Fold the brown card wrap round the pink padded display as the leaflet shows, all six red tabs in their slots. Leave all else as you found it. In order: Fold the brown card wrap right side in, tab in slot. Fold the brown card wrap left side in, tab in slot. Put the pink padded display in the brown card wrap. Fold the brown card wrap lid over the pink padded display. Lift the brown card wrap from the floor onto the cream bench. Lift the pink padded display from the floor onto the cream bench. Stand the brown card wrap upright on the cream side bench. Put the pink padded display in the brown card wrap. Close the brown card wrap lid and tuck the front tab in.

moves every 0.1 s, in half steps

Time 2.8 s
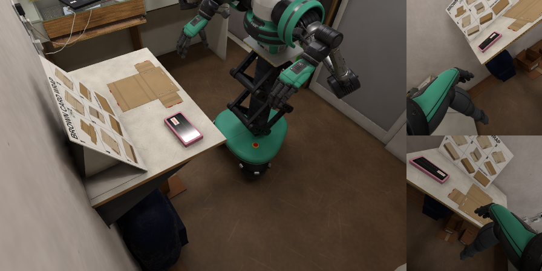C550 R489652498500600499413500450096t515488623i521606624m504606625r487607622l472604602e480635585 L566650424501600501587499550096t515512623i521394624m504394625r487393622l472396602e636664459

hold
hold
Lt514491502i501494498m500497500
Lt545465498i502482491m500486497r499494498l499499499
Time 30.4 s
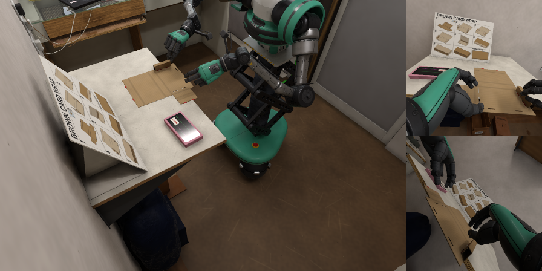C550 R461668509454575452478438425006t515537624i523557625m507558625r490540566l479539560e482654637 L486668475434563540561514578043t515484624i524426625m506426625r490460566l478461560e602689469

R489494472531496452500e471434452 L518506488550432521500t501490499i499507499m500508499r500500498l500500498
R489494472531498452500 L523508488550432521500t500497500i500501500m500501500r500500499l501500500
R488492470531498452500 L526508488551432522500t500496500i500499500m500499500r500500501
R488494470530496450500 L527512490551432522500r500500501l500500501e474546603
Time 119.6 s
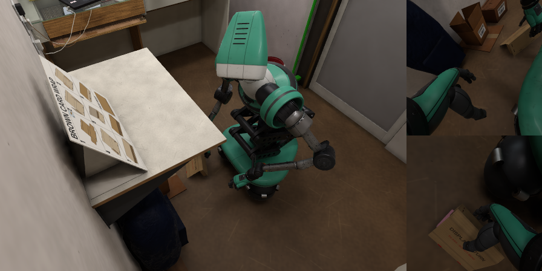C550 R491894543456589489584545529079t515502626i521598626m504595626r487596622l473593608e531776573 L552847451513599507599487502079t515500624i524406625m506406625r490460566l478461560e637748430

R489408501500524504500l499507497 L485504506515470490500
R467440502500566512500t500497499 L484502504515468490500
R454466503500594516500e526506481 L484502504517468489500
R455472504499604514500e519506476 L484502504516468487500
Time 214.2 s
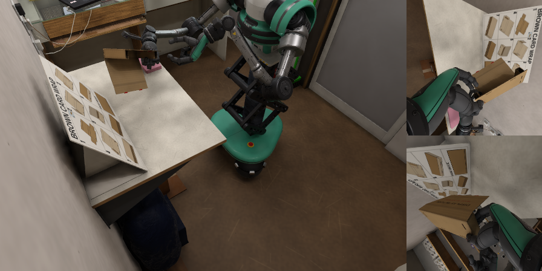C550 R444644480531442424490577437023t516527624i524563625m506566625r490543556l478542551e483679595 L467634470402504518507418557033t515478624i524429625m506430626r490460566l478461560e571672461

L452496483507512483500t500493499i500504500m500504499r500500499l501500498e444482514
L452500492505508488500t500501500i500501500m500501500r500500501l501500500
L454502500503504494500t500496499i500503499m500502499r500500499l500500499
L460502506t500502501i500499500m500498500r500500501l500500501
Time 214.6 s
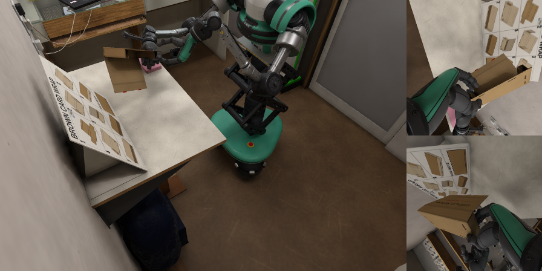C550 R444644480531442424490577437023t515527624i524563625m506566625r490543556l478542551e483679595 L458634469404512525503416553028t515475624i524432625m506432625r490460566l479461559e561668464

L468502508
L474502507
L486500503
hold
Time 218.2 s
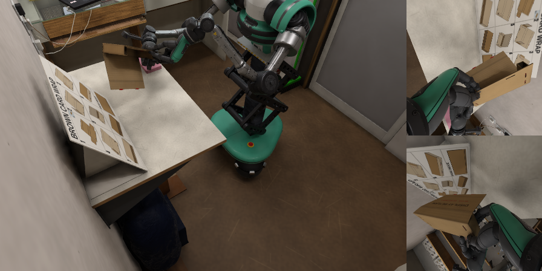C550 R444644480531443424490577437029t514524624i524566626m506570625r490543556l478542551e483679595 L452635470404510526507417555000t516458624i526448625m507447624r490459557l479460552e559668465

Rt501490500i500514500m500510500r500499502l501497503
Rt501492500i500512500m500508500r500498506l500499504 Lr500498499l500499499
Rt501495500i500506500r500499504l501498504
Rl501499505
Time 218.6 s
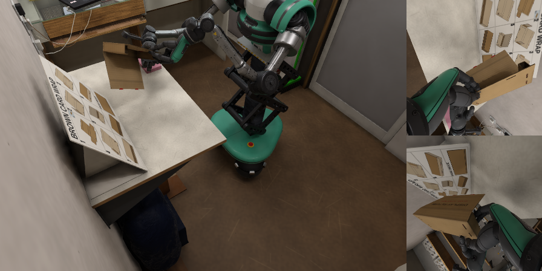C550 R444644480531442424490577437049t514515624i524579626m506579626r490541561l478540555e483679595 L452635470404510526507417555000t516458624i526448625m507447624r490457556l478458551e559668465

Rr500498503l501499504
Rr500498503l500501503
Rr500499503l500500502
Lt505470484i493516492
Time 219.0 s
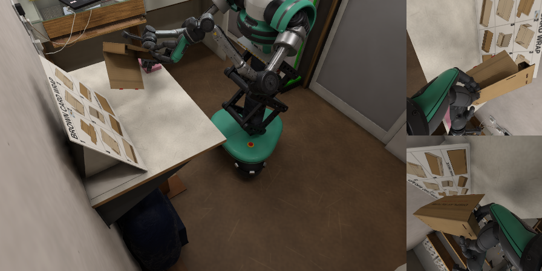C550 R444644480531443424490577437049t515515624i524579626m506579626r490539564l478539559e483679595 L452635470404510526507417555000t516458624i526448625m507447624r490457556l478458550e559668465

R502502504r500501501
R501506506r500501501
R501512515r500501501
R504516525
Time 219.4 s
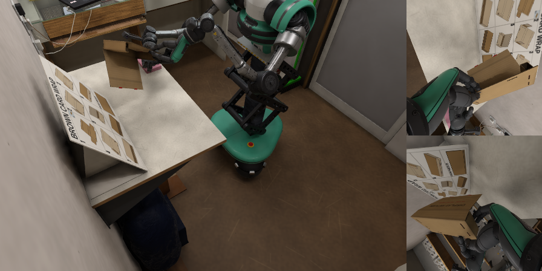C550 R444645481531443424490577437049t515515624i524579626m506579626r490540565l478539559e484680596 L452635470404510526507417555000t516458624i527449625m507447624r490457556l478458550e559668465

R505518534
R506514540
R510502547
R512492548e501510547
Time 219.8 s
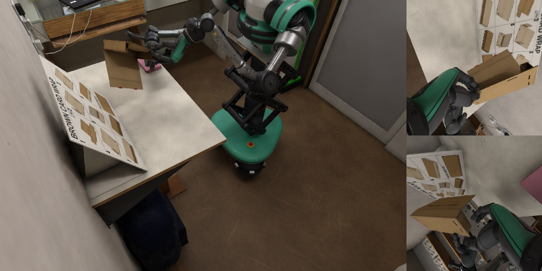C550 R446648489531443424489577437049t515515624i524579626m506579626r490540566l478539559e486684604 L452635470404510526507417555000t516458624i527449625m507447624r490457556l478458550e559668465

R508490532 Lt506469484m498513493
hold
hold
hold
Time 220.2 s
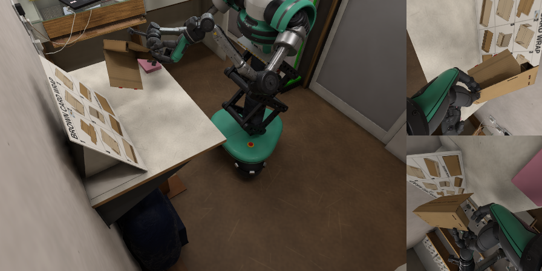C550 R447647493531443424490577437049t515515624i524579626m506579626r490540566l478539560e485684608 L452635470404510526507417555000t517458624i527449625m509447624r490457556l478458550e559668465

hold
R501496515505502522500t500503500i500497500m500497500
R502494529511506546500t500508500i500491500m500491500 L504498503496498502500
R499492537514506559500t500512500i500487500m500488500 L510504506477494508500
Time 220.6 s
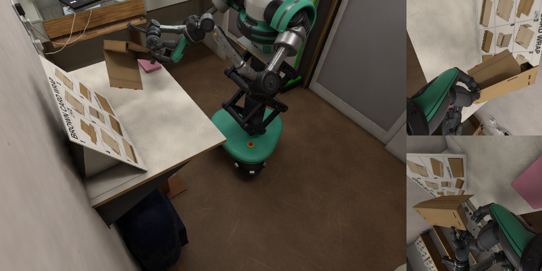C550 R447647495536448422481577439046t515516624i524577626m506577626r490540566l478539560e484683611 L452635470404510526507417555000t516458624i527449625m509447624r490457556l478458550e559668465

R499494535514506559500t500511500i500487500m500487500 L518512508455488513500
R499494535514506559500t500510500i500487500m500487500 L524516510444484514500
R499494535514506559500t500510500i500493500m500494500 L525518512441484514500t507469484
R495494537512506560500t500503500i500495499m500495499 L522522511440484512500e531532506
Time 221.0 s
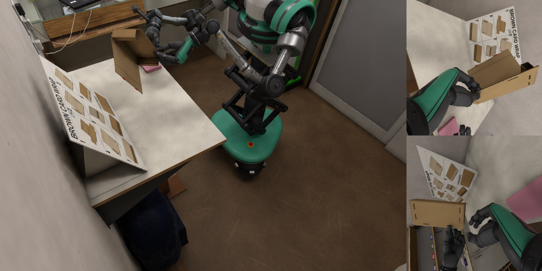C550 R447647503549479416443566450014t515531624i524560626m506560626r490540566l478539560e481679620 L456638471401508514507443582000t517458624i527449625m509447624r490457556l478458550e566673463

R492494536512506560500t500504500 L522524511441484509500e530532509
R491496537514506559500t500501499i499498499 L522524511440482507500e529520503
R491496537514506559500t501507498i499496499m500497499r500500499l501500499 L522524511439482506500e529510495
R491498537514506559500t500501500i500501500m500501500r500500501l501500500 L522528511440482503500e528508496
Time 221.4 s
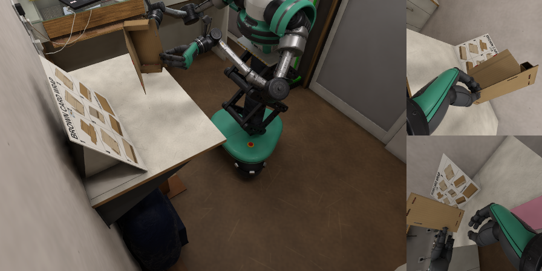C550 R445647511548509413418540459007t515535624i523557625m506558625r490540565l478539559e479674629 L460643473400505500499484599000t517458624i527449625m509447624r490457556l478458550e573677464

R491496537513506557500t500505499i500499500m500498499r500500499l500500499 L522528511441482500500e523506497
R489496538513506557500t501508497i499498499m500496498r500500497l500500498 L521526509440482499500e520504496
R490500540514506559500t501511496i499495498m500495498l501500497 L521530509441482496500e520504496
R490498540512506560500t500497501i500502501m500502501r500500502l500500501 L519530510443482495500e518500495
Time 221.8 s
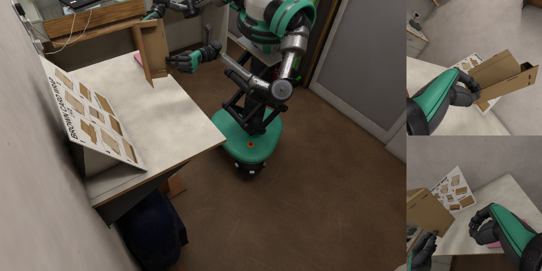C550 R442648519534536413406506466000t516543621i523554624m506554623r490540563l479539557e479670638 L465650474401503486487527595000t517458624i527449625m509447624r490457556l478458550e578678463

R489498538511506558500t500497501i500501500m500502501r500500502l500500501 L520530512442482493500
R490500535511506553500t500502500i500499500m499500500r500501498l500501499 L522530511441482491500
R490500533511506549500m500498499r500500497l501501497 L521532509441482489500
R493500529510506543500t500503500r500500497 L518532508442482486500
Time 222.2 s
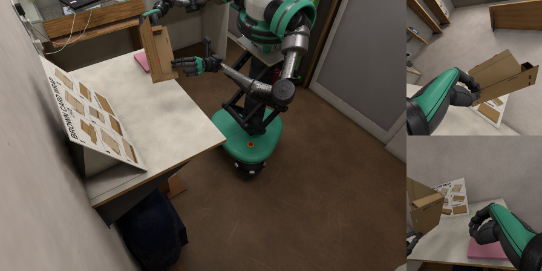C550 R439648526513553416409472469000t516543622i523555624m506555623r490541562l479540557e482667647 L470656476404500473480565573000t517458624i527449625m509447624r490457556l478458550e581678462

R495502523509504534500t499493503i501503501m500503502r500500502l500499503 L519532510444482485500e513492491
R498502513506502519500m500503502r500501503l500499503 L520534512445480482500e513490491
L519534510446480480500t508468483e514492492
Rr500500502l500500501 L519534510447480479500e517494493
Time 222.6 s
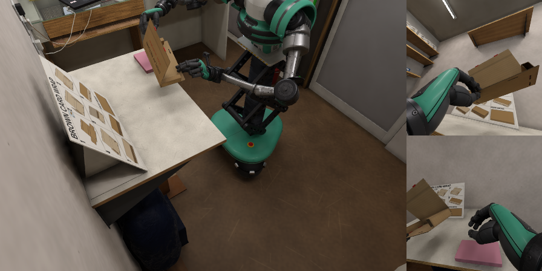C550 R438649530502558419414459469005t515537625i524557625m506557625r490541565l479539559e484665651 L474663478408498461482591538000t517458624i527449625m509447624r490457556l478458550e584677460

L520538507450482479500e519496492
L523540508465486485500e516500496
R501500502 L524544510481492490500
L523540508
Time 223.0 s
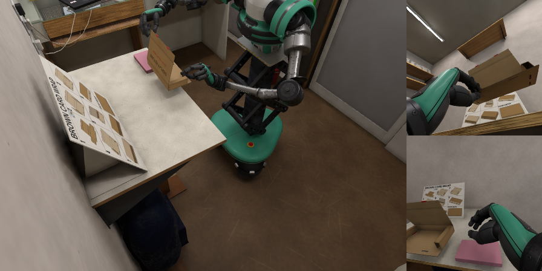C550 R438649530502558419414460469006t515536625i524557625m506557625r490541566l478539559e484665651 L478670479412496453490599512000t517458624i527449625m509447624r490457556l478458550e588677459

L519534506
L511520503
L504508503500500500500
hold
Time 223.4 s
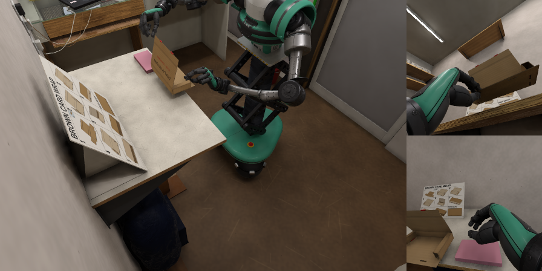C550 R438649530502558419414460469006t515536625i524557625m506558625r490540566l478539559e484665651 L482677480412497453491599510000t517458624i527449625m509447624r490457556l478458550e589678460

hold
hold
L504508503499500503500m496514492
L506520503499498503500
L505526504
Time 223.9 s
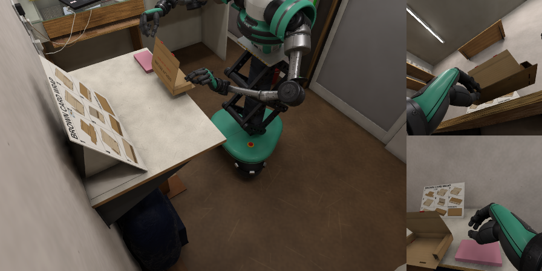C550 R438649530502558419414460469006t515536625i524557625m506558625r490540566l478539559e484665651 L482679480412496452490599510000t517458624i527449625m504447625r490457556l478458550e589679461

L502524504m501512493
L503522501
L502518499i492517492m502511494
L500514500
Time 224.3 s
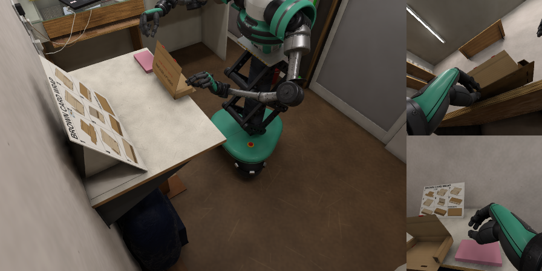C550 R438649530502558419414460469006t515536625i524557625m506558625r490540566l478539559e484665651 L483683481413496452490599510000t518458624i526448625m506447624r490457556l478458550e589681462

L500510500
L500506500
L500504500
Lt506469484m498512493
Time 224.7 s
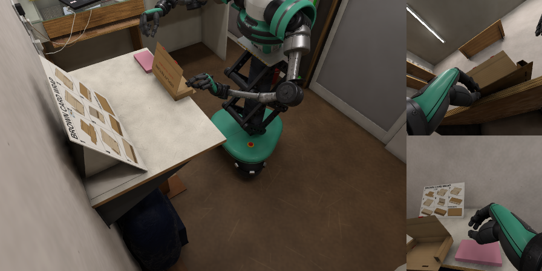C550 R438649530502558419414460469006t515536625i524557625m506558625r490540566l478539559e484665651 L483685481412495452489599510000t518458624i524448626m507447624r490457556l478458550e588682463

hold
hold
hold
hold
L500502500495502498500
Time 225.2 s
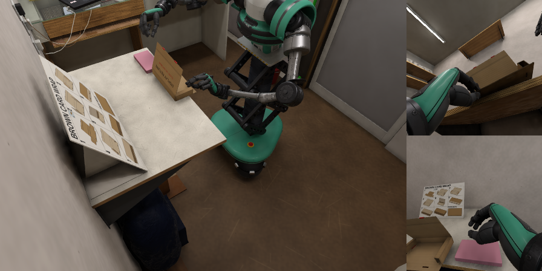C550 R438649530502558419414460469006t515536625i524557625m506558625r490540566l478539559e484665651 L483685481412496452490599510000t517458624i524448626m507446624r490457556l478458550e588682463

L500506500492502498500
L500508500491504496500
L502506499491504496500
hold
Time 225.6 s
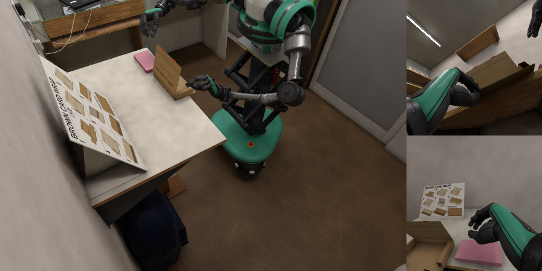C550 R438649530502558419414460469006t515536625i524557625m506558625r490540566l478539559e484665651 L483686481411494454492600503000t517458624i524448626m507446624r490457556l478458550e589680462

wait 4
Lt505470484
hold
hold
R522504474501502515500
R543508449505502529500
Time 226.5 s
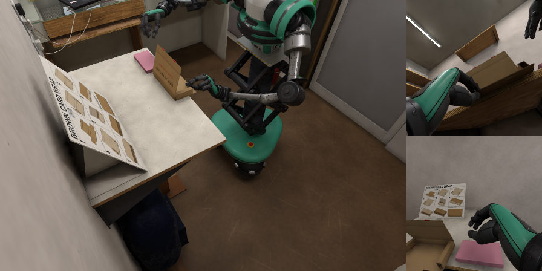C550 R441650527498559419417454469006t515536625i524557625m506558625r490541566l478539559e484667650 L483686481411494455492600503000t517458624i524448626m507446624r490457556l478458550e590680462

R556508435505504534500
R557506437505504534500e501546438
R555508438504504537500e504542436
R553508439504504537500
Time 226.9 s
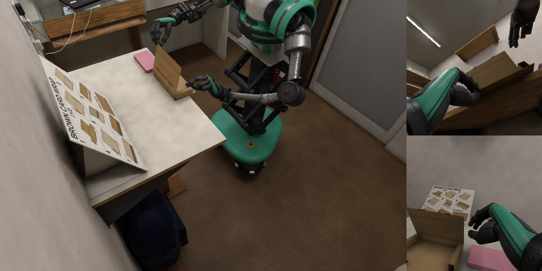C550 R451652514480559422430436469006t515536625i524557625m506558625r490541566l478539559e483677637 L483686481411494455492600503000t517458624i524448626m507446624r490457556l478458550e589680462

R555510438506504536500
R555510438506504536500
R553510435506502531500
R552510433503502523500e515526428
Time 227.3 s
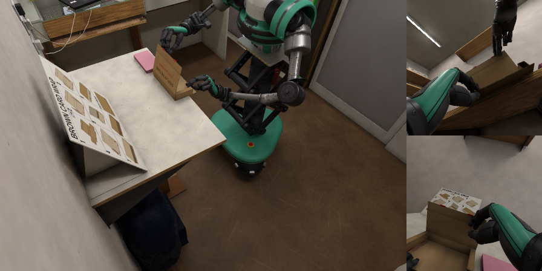C550 R462654500465557425446423467006t515536625i524557625m506558625r490541566l478539559e486685622 L483686481411494455492600503000t517458624i524448626m507446624r490457556l478458550e589680462

R548510429500502513500e515520423
R546510425e519516421
R540510426e520512423
R532506433e517506431
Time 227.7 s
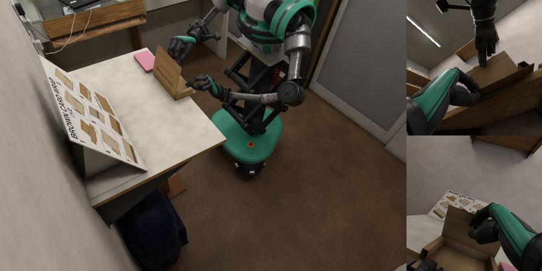C550 R470656485462555426448421467006t515536625i524557625m506558625r490541566l478539559e489688606 L483686481411494455492600503000t517458624i524448626m507446624r490457556l478458550e589680462

R508500443
R482490455
R468486467504498498500
R466486475507498496500 Lt504470485i495517492
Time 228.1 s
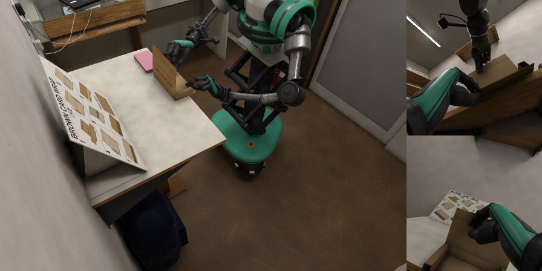C550 R468655476463556426448421466006t515536625i524557625m506557625r490541566l478539559e489686596 L483686481411494455492600503000t517458624i524448626m507446624r490457556l478458550e589680462

R464488476510496493500
R462492475511496492500
R458494473511496492500m500501500
R455498472513496491500e475458479
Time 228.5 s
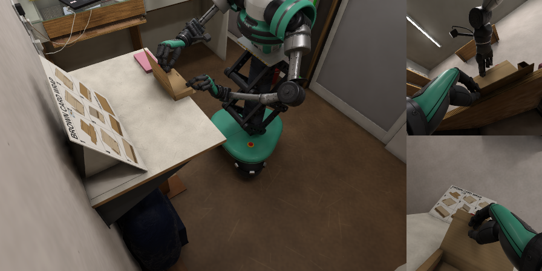C550 R459653471469565430444428458006t515536625i524557625m506557625r490541566l478539559e485679592 L483686481411494455492600503000t516457624i524448626m507446624r490457556l478458550e590680462

R455502472513496491500e476456481
R458504473513496491500
R463508474511496492500
R468508479510496493500m500502501
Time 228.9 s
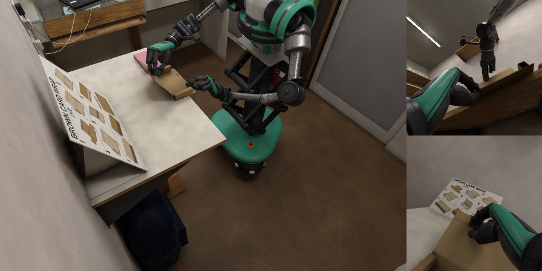C550 R451655465476573436441436450006t515536625i524557625m506557625r490541566l478539559e481671587 L483686481411494455492600503000t516457624i524448626m507446624r490457556l478458550e589680462

R476508486506498494500
R484506491504500498500
R493504495502500499500
hold
